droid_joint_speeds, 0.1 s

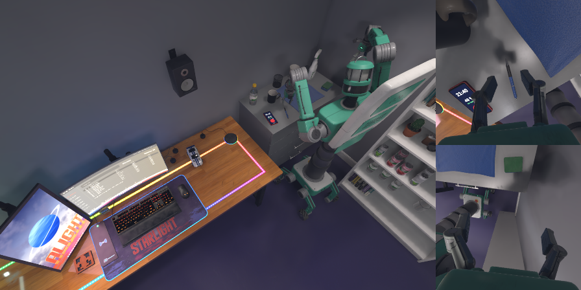R joints 170 -17 -40 107 20 -76 -44, 358 -429 492, 0 0 -100, 0 -100 0, 116. L joints 134 -8 28 99 -24 -38 21, 483 64 187, 3 -1 -100, -41 -91 0, 47. Torso joints 316. Base. Camera -497 1150 1581, 52 -22 -82, -47 -88 -6

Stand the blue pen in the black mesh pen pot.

[0.01, -0.01, 0.00, 0.01, 0.00, 0.00, 0.00, 0.00, -0.17, -0.10, -0.10, -0.01, -0.02, 0.20, 0.03, 0.60, 0.000, 0.000, 0.000, 0.00]
